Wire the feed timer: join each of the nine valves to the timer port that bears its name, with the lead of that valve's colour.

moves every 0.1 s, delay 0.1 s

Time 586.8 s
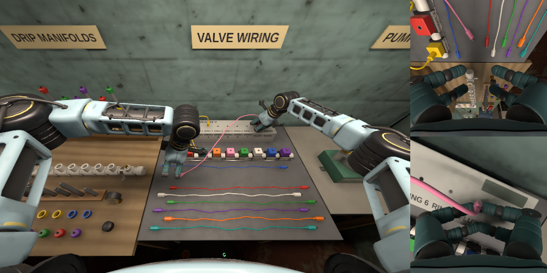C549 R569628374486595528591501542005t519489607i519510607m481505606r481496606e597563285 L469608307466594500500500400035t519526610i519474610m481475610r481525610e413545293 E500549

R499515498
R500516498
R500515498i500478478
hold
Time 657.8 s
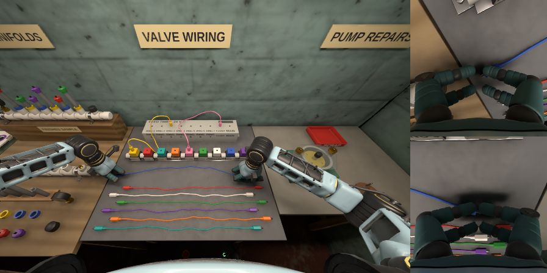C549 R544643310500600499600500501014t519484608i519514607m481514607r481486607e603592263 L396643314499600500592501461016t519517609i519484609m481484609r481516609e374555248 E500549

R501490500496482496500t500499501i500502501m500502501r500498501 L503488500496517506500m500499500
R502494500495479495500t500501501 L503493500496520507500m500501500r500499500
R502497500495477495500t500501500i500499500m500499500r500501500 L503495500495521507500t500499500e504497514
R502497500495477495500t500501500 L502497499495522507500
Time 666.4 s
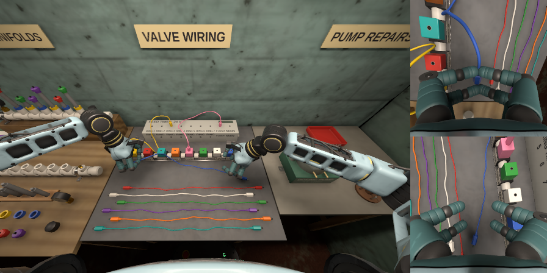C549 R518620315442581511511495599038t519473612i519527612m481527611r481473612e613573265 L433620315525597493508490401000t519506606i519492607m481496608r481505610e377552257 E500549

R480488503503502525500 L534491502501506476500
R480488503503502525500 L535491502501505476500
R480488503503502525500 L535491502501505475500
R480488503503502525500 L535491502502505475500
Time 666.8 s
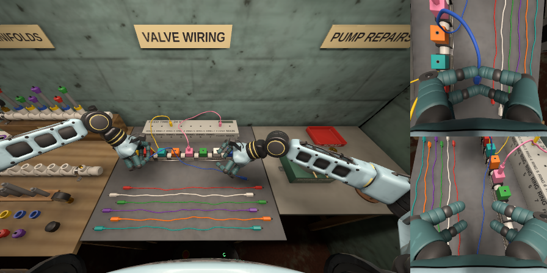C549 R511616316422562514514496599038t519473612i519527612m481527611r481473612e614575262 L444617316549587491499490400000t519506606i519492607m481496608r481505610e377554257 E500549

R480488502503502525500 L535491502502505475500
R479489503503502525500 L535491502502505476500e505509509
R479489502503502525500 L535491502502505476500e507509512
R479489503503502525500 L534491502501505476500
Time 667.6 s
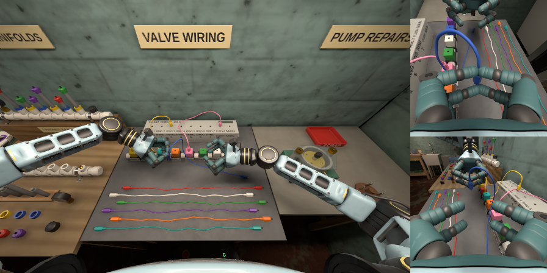C549 R496607319402512519519500598038t519473612i519527612m481527611r481473612e604596255 L467611318584552485484497401000t519506606i519492607m481496608r481505610e382561264 E500549

R473495500502502510500 L511497500501501492500t500487488i500520478m500522474r500476471
R472496499501501506500 Lt500489491i500518483m500520479r500478476
R476498499 Lt500490492i500516485m500519482r500480479
R482498499 L501499499
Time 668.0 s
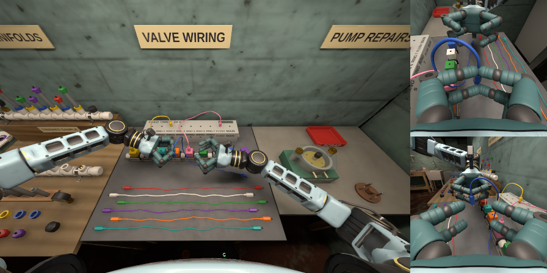C549 R488606319402500520520500598038t519473612i519527612m481527611r481473612e596602255 L471610318589544484483499401000t519506606i519492607m481496608r481505610e383563265 E500549

R489499499
hold
hold
hold
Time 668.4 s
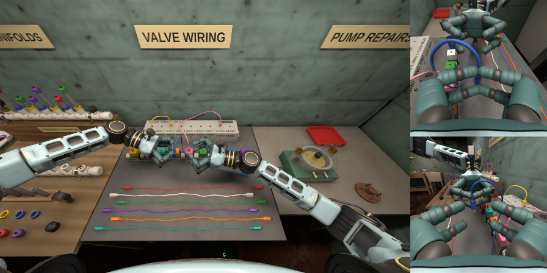C549 R484605319402500520520500598038t519473612i519527612m481527611r481473612e595603257 L471610318589544485483500401000t519506606i519492607m481496609r481505610e383563265 E500549

hold
hold
hold
R501500499
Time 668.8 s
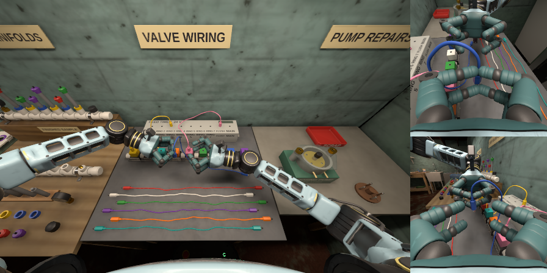C549 R484605319402500520520500598038t519473612i519527612m481527611r481473612e595603257 L471610318589544485483500401000t519506606i519492607m481496609r481505610e383563265 E500549

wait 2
R496504499501501501500t500508497i500492497m500492497r500508497e496503502
R489508499502501501500t500506497i500491496m500491496r500509496e489508501
R480515500503501502500t500501498i500499498m500498498r500502498e478515499
R472520500504502503500t500503499i500497499m500497499r500503499e468520496
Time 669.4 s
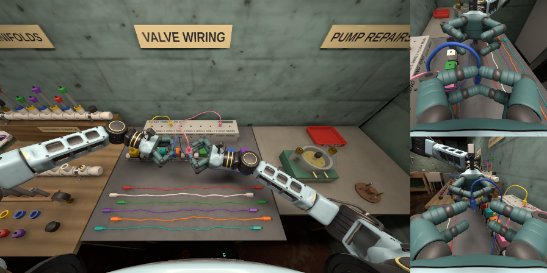C549 R482607319402499521521499598026t519478609i519521609m481521609r481479609e592604257 L471610318589544485483500401000t519506606i519492607m481496609r481505610e382563265 E500549

R468522500504502503500t500508495i500489494m500490494r500511494
R468521499504502502500t500504500i500497500m500497500r500503500
R473516498t500505498i500491496m500491496r500509496
R478511498502501501500t500498502i500504503m500503503r500496503
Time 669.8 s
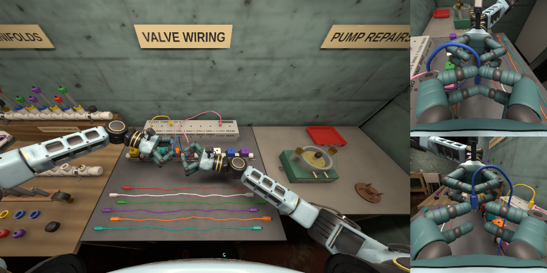C549 R472614320403495522523496597017t519483607i519516607m481516607r481484607e581611255 L471610318589544485483500401000t519506606i519492607m481496609r481505610e383563265 E500549

R484506499
R490503500m500505503
R495501500
Ri500501500
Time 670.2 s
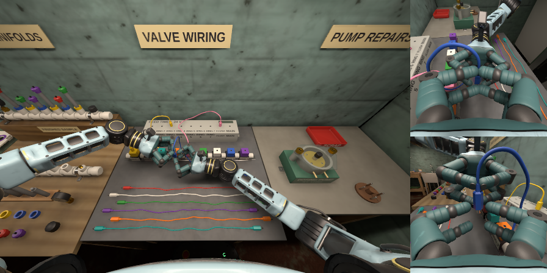C549 R467616320403494523523495597021t519481609i519518609m481518609r481482609e576612255 L471610318589544485483500401000t519506606i519492607m481496609r481505610e383563265 E500549

hold
hold
R500499499
R499499499
hold
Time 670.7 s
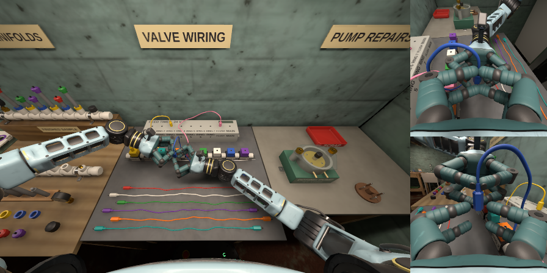C549 R466616320403494523523495597022t519481609i519519609m481519609r481481609e576612255 L471610318589544485483500401000t519506606i519492607m481496609r481505610e383563265 E500549

hold
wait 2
Rt500505500i500495500m500495500r500505500
hold
Rt500505500i500495500m500495500r500505500
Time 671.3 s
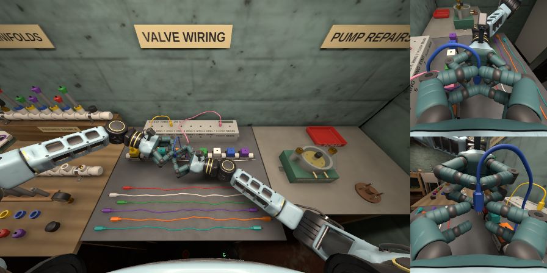C549 R466616320403494523523495597018t519483609i519517609m481517609r481483609e576612256 L471610318589544485483500401000t519506606i519492607m481496609r481505610e383563265 E500549

Rt500505500i500495500m500495500r500505500
Rt500503500i500495500m500495500r500505500
Rt500499500i500501500m500495500r500505500
Ri500501499m500495500r500505500
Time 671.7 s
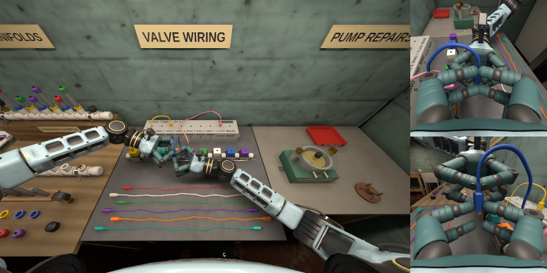C549 R466616320403494523523495597010t519487610i519514610m481511609r481488609e576612255 L471610318589544485483500401000t519506606i519492607m481496609r481505610e383563265 E500549

Rm500495500r500505500
Rm500495500r500505500
Rt500504497i500493496m500495496r500505496
Rt500512491i500482487m500486486r500514486
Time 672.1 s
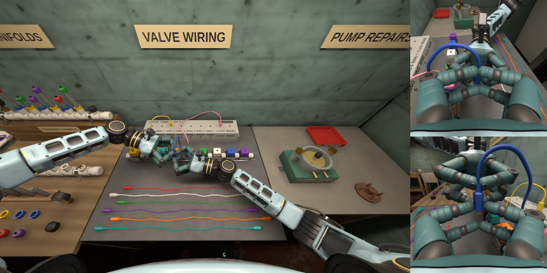C549 R466616320403494523523495597013t519486609i519515609m481507610r481493610e576612256 L471610318589544485483500401000t519506606i519492607m481496609r481505610e383563265 E500549

Rt500517485i500476476m500479475r500521475
Rt500513490i500481483m500482481r500518481
Rt500511492i500483486m500483484r500517483
Rt500512492i500483485m500483484
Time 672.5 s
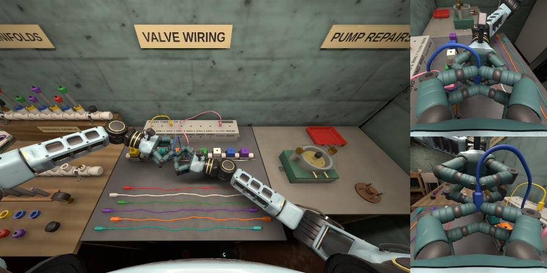C549 R466616320403494523523495597003t519490607i519510607m481504607r481495607e576612256 L471610318589544485483500401000t519506606i519492607m481496609r481505610e383563265 E500549

Rt500512491i500482484m500483482r500518482
Rm500482482
Rt500513490i500481482m500482481r500519481
hold
Rt500513489i500480481m500481480r500519480 Lt500495496i500511491m500512488r500487486
Lt500505500i500499498m500498496r500501495
Rt500514488i500479479m500480479r500520478 Lt500512503i500490502m500487500r500513499
Lt500512502i500488502m500486501r500514500
Rm500480477r500520477 Lt500510503i500488503
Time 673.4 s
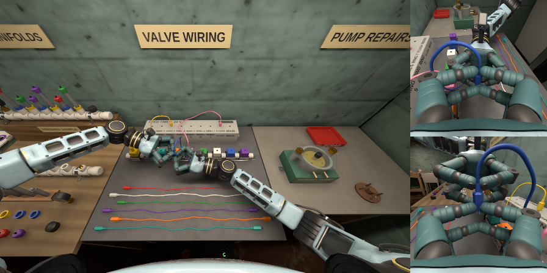C549 R466616320403494523523495597003t519490607i519509607m481504607r481495607e576612255 L471610318589544485483500401009t519513608i519488607m481490607r481510608e383563265 E500549

Rt500515487i500479478r500521477 Lt500504501i500494501r500506501
Lt500501500
Ri500478477m500479476r500521476 Li500501500
Li500501500
hold
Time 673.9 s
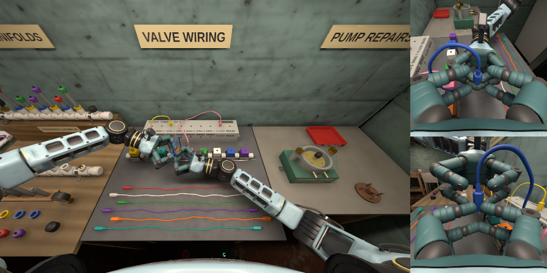C549 R466616320403494523523495597003t519490607i519509607m481504607r481495607e576612256 L471610318589544485483500401022t519519609i519481609m481481609r481519609e383563265 E500549

L501500499
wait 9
L501499499500499502500
L500499499500497506500
L499499498501495512500
L498499498501492517500
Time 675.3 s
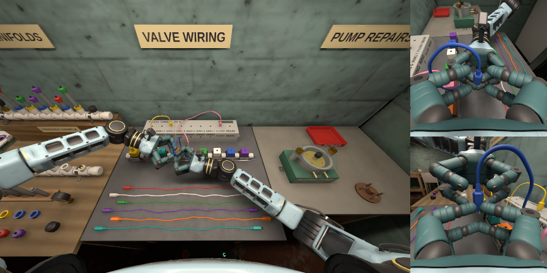C549 R466616320403494523523495597003t519490607i519509607m481504607r481495607e576612255 L471610318587547486485499401022t519519609i519481609m481481609r481519609e382562264 E500549

L498499498501490520500
L497498499501488521500e495479496
L497498499501488522500
L497498499501488522500
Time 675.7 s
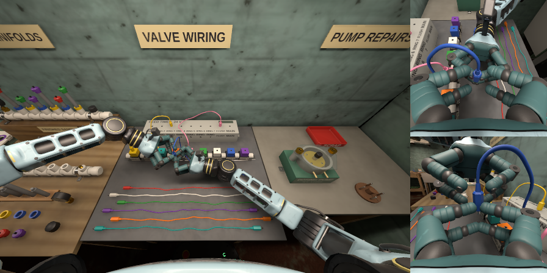C549 R466616320403494523523495597003t519490607i519509607m481504607r481495607e576612255 L470611318576565495496498400022t519519609i519481609m481481609r481519609e380556263 E500549

L497498499501488523500
L498499499501488523500
L497499499501488523500
L497500499501487523500
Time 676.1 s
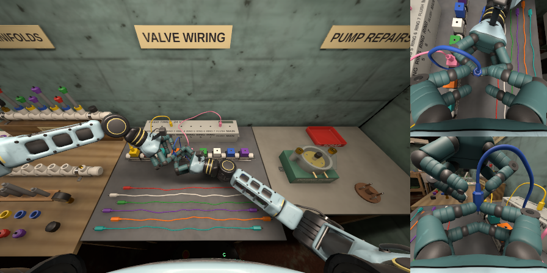C549 R466616320403494523523495597003t519490607i519509607m481504607r481495607e576612255 L468611318558581505509499400022t519519609i519481609m481481609r481519609e381551265 E500549

L498501499501487523500
L498502499501488522500e516482521
L499503499501490519500
L498502499501492515500
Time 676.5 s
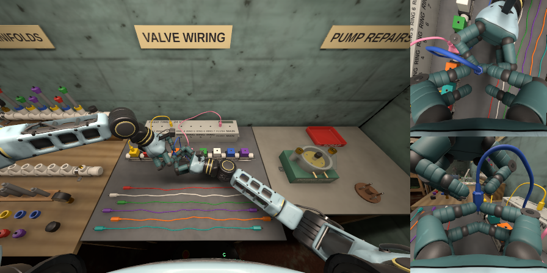C549 R466616320403494523523495597003t519490607i519509607m481504607r481495607e576612256 L467612318535593512522504403022t519519609i519481609m481481609r481519609e386546271 E500549

L499501498500495510500
L500500498500497505500
hold
L500500499
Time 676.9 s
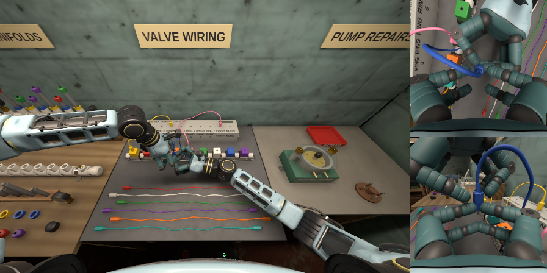C549 R466616320403494523523495597003t519490607i519509607m481504607r481495607e576612256 L466612318524596514527507404022t519519609i519481609m481481609r481519609e388544273 E500549

hold
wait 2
Lt500495500i500505500m500505500r500495500
hold
Lt500495500i500505500m500505500r500495500
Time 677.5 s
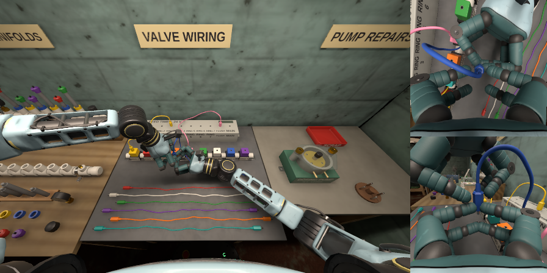C549 R466616320403494523523495597003t519490607i519509607m481504607r481495607e576612256 L466612318524596514528507404016t519516609i519484609m481484609r481516609e388544273 E500549

Lt500495500i500505500m500505500r500495500
Lt500495500i500505500m500505500r500495500
Lt500501500i500502500m500505500r500495500
Lt500501500i500499500m500505500r500495500
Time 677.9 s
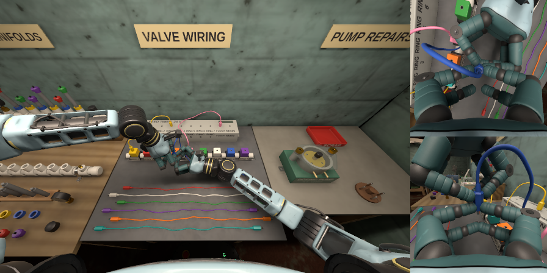C549 R466616320403494523523495597003t519490607i519509607m481504607r481495607e576612256 L466612318524596514528507404009t519513610i519487610m481489609r481511609e388544273 E500549

Lm500505500r500495500
Lm500505500r500495500
Lt500496497i500507496m500504496r500495496
Lt500488491i500518486m500514486r500486486
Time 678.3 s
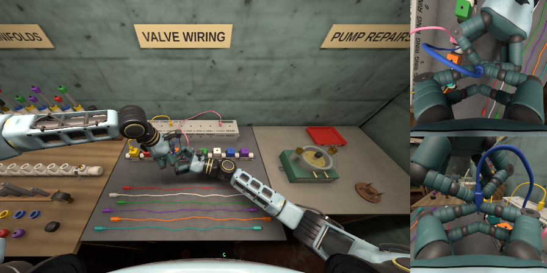C549 R466616320403494523523495597003t519490607i519509607m481504607r481495607e576612256 L466612318524596514528507404011t519514609i519487609m481494609r481506609e388544273 E500549

Lt500483484i500524475m500520475r500480475
Lt500483484i500524474m500521475r500479475
Lm500520477
Lt500484486m500520478r500480477
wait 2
Rt500509493i500487489m500488489r500513489
Rt500501500i500501500m500499500r500500499
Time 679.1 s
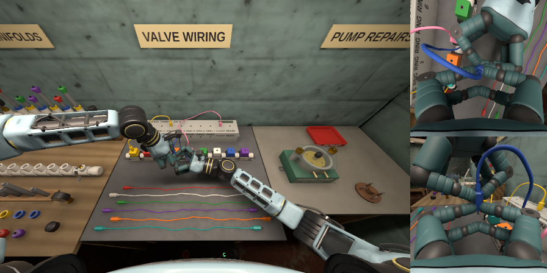C549 R466616320403494523523495597003t519490607i519509607m481504607r481495607e576612256 L466612318524596514528507404006t519512607i519490608m481496606r481505606e388544273 E500549

Rt500498500i500502500m500502500r500498500
Rt500496500i500504500m500504500r500496500
Rt500489500i500510500m500513500r500487500
Rt500483503i500517503m500518502r500483502
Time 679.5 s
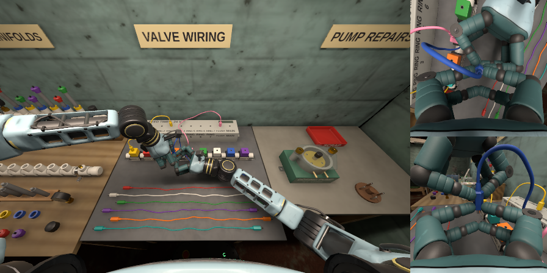C549 R466616320403494523524495597009t519487607i519512607m481508607r481492608e576612256 L466612318524596514528507404005t519511607i519490608m481496606r481505606e388544273 E500549

Rt500486503i500512502r500485502
Rt500494502
Rm500505501r500495501
Rt500501500
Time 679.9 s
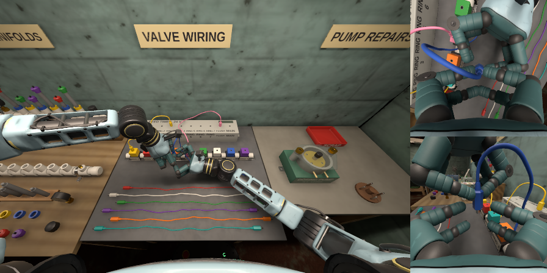C549 R466616320403494523523495597035t519474610i519525609m481524609r481476610e576612256 L466612318524596514528507404005t519511607i519490608m481496606r481505606e388544273 E500549

Rt500501500
Rt500500499
R501499499t500499500
R502499499 L501499499
R507498499
R513497499
R523493500
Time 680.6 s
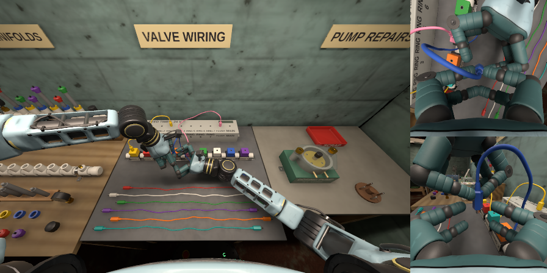C549 R467616320403494523523495597035t519474610i519525609m481525610r481475610e577612255 L466612318524596514528507404005t519511607i519490608m481496606r481505606e388544273 E500549

R534487500 L502498499
R543480500500500499500 L504496501500497500500
R548475499500500497500e545478498 L509492504500494500500
R547475498500499493500e549469504 L516486508500489500500
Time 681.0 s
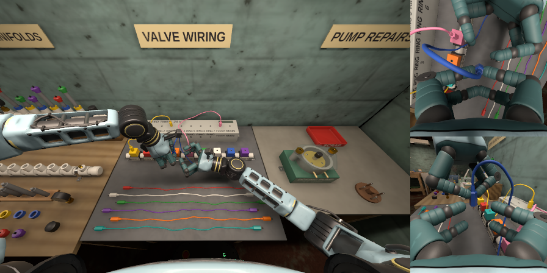C549 R478611320403495523524495597035t519474610i519525609m481525610r481475610e588608254 L466612318524596514529507405005t519511607i519490608m481496606r481505606e388543274 E500549

R542480497499499489500e549461510 L523479512500483499500
R536486496498498484500e547453516 L529474515500479499500
R530492495497498480500e542447520 L532472517500476498500
R527495495497498477500 L533472520500475498500
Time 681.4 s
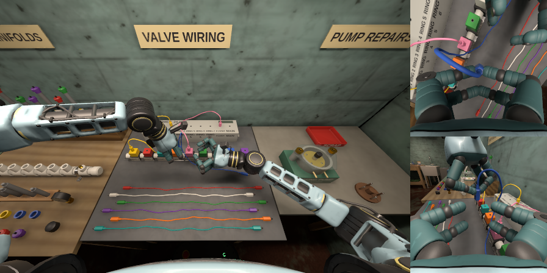C549 R490606319403508522522493597035t519474610i519525609m481525610r481475610e603594258 L473605323521596518546506411005t519511607i519490608m481496606r481505606e395539280 E500549

R526497496497499476500 L532475522499475498500
R525498496497499476500 L528483529500476498500
R525498496497499476500 L523494537500478498500
R524498496496499475500 L517507547500480498500
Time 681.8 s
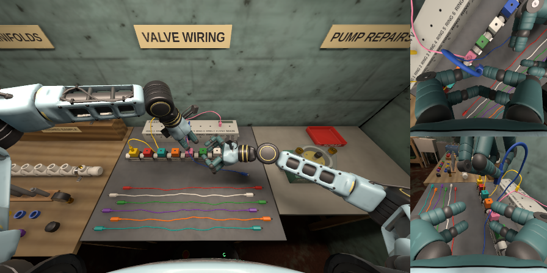C549 R499606318408534520518491598035t519474610i519525609m481525610r481475610e612578263 L483598331518596522569504427005t519511607i519490608m481496606r481505606e406536287 E500549

R524498496496499475500 L512517555500482498500
R523498497496500475500 L509524560500483498500
R523499496497499475500 L507528562501483499500i500523473e542519518
R523499496497499474500e499480511 L506530559501484499500e544520515
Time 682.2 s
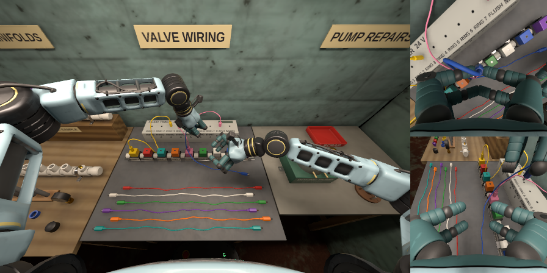C549 R507606317420558517514490598035t519474610i519525609m481525610r481475610e614569265 L487604349515596524582502443005t519511607i519490608m481496606r481505606e418541294 E500549

R523499495497499474500 L505531553502487499500t500484485i500523474
R523498496496499475500 L504532542502490499500
R522499496496499475500 L502533530502493500500
R522499495496499475500 L501530519
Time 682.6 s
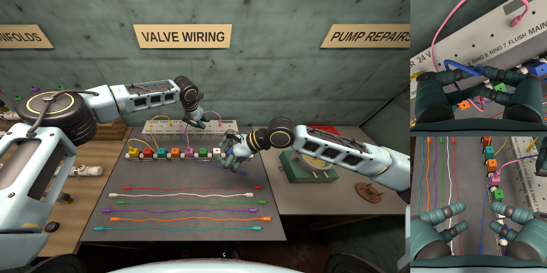C549 R515606315439578514511490599035t519474610i519525609m481525610r481475610e613563268 L489613365512596526590501456005t519511607i519490608m481496606r481505606e431548297 E500549

R521499495497499475500 L500525510
R521499495497499475500 L500517505
R521499495496499475500
R521499495496499474500 L499504500
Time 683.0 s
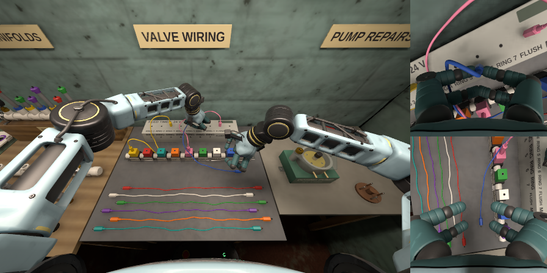C549 R523606314462592511507492599035t519474610i519525609m481525610r481475610e610560273 L490621369511596527591502458005t519511607i519490608m481496606r481505606e435552298 E500549

R521500495496499474500
R521500495496498475500
R521500495496498475500
R521500495496498475500e482489518
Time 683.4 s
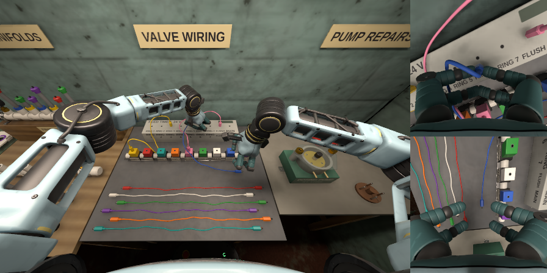C549 R531607313489599506504494600035t519474610i519525609m481525610r481475610e605557279 L490622369511596527591502458005t519511607i519490608m481496606r481505606e435552298 E500549

R521501495496498475500
R520500495497499475500
R519500495497499476500e480490516
R517500496497499479500e484489513
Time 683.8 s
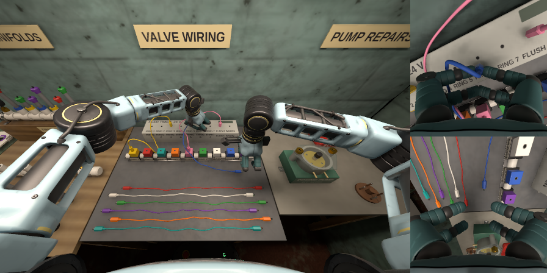C549 R538607312516599503502497600035t519474610i519525609m481525610r481475610e600554284 L490622369511596527591502458005t519511607i519490608m481496606r481505606e435552298 E500549

R513500497498499484500e486488511
R509500497498499489500e491491507
Re495493503
hold
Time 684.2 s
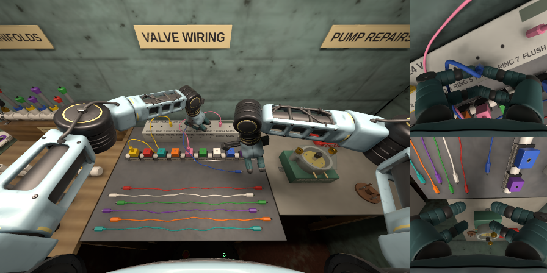C549 R543607311533594501500499600035t519474610i519525609m481525610r481475610e597551286 L490622369511596527591502458005t519511607i519490608m481496606r481505606e435553298 E500549

hold
hold
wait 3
R498500498 L498499498
hold
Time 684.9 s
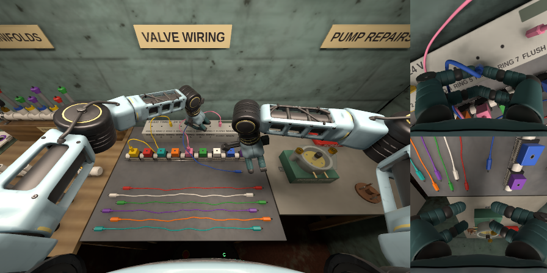C549 R543607311534594500500500600035t519474610i519525609m481525610r481475610e597550286 L490622369511596527591502458005t519511607i519490608m481496606r481505606e435553298 E500549

hold
hold
hold
L500501501
L501502504
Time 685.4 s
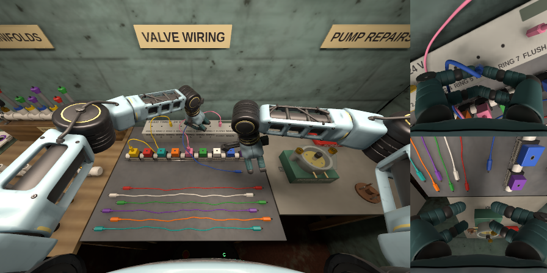C549 R543607311534594500500500600035t519474610i519525609m481525610r481475610e596550286 L490622369511596527591502458005t519511607i519490608m481496606r481505606e434553298 E500549

L502504508500501499500
L503505510
L502506508
L501508505500501500500
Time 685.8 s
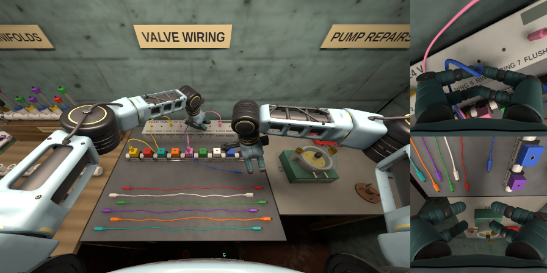C549 R543607311534594500500500600035t519474610i519525609m481525610r481475610e596550286 L490623372512596527590501457005t519511607i519490608m481496606r481505606e438555298 E500549

L500509502
L500510501
L500509499
L500509498
